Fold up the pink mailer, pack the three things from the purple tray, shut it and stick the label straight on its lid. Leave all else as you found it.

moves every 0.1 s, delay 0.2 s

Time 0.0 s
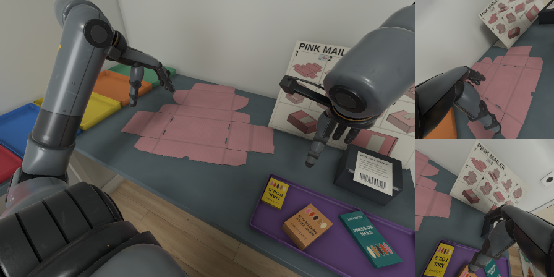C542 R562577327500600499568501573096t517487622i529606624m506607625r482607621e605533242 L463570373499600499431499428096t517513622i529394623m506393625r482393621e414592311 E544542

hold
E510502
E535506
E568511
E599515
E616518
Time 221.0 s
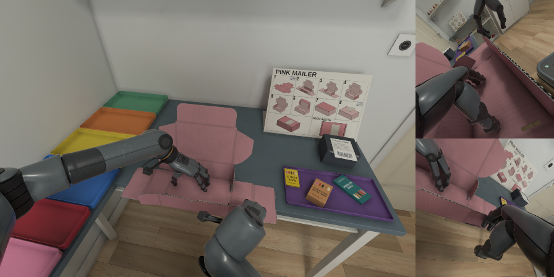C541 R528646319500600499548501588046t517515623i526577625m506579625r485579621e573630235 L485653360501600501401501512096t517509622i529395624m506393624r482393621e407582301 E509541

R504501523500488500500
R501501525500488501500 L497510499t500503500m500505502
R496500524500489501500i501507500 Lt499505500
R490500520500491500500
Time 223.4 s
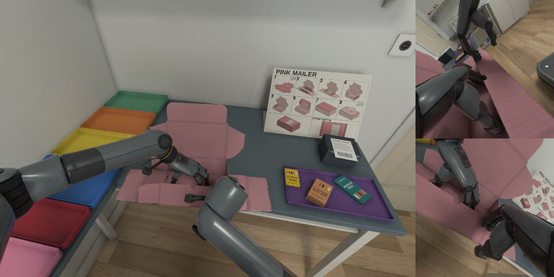C541 R513646338500600500518500598048t517515623i526579625m506579625r485579621e571626254 L485653360501600501401501512096t517514622i529395624m506391624r482393621e407582301 E509541

Ri500499500 Lt500498501
Lm500498501
hold
Lm500499501
L501509499
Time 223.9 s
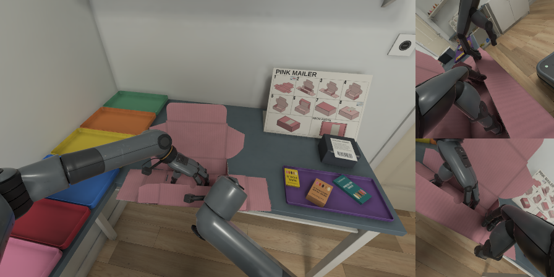C541 R513646338501600499518500598047t517515623i526578624m506578625r485579621e570626254 L484653360501600501401501512096t517513622i529395624m506391624r482393621e406582301 E509541

R500499498501500500500 Lt499498500
R500495494503500500500 Lm500499500
R500493491504500499500 Lm500500501
R500494490504500499500
R499496487504500499500 Lt500497501
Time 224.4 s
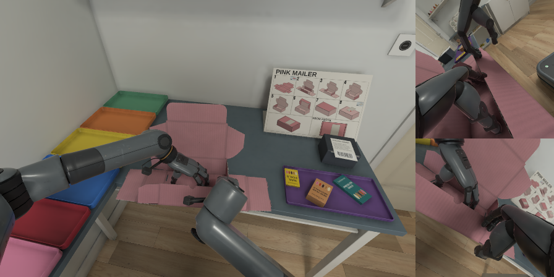C541 R512644336501600503518497598047t517515623i526578624m506578625r485579621e572626252 L485653360502600501401501512096t517513621i529395624m506391624r482393621e406582301 E509541

R499498485504500499500
R499500484505499499500m500501499 Lt500497501m500501502
R499501483505497499500 Lt500496501
R501502484503495500500m500501500 Lm500501501
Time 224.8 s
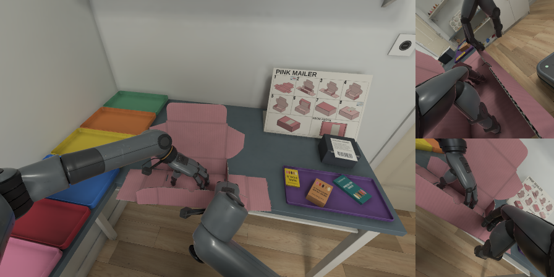C541 R512642329503599510518490598047t517515623i526578624m506578625r485579621e574627247 L485653360502600501401501512096t517512622i529395624m506391624r482393621e406582301 E509541

R502504487502495500500 Lt501496501m500501501
R502505489501495500500 Lt501497500
R502505491501496500500m500499500 Lm500502501
R501504495500497500500
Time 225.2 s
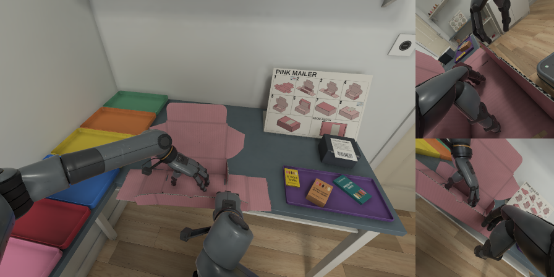C541 R512643322503599516511484598048t517515623i526578624m506579624r485579621e580627241 L485653360502600501401502512096t517511622i529395624m506392625r482393621e406582301 E509541

R500502499
hold
Lm500502501
hold
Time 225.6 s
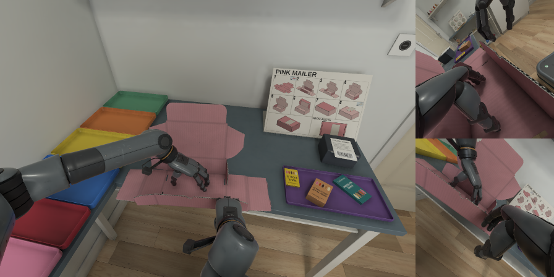C541 R512644320502599516508484598047t517515623i526578624m506579624r485579621e581627239 L485653360501600501401501513096t517510622i529395624m506392624r482393621e406582301 E509541

hold
R501501502
hold
R501501502 Lm500503502
Re503498502
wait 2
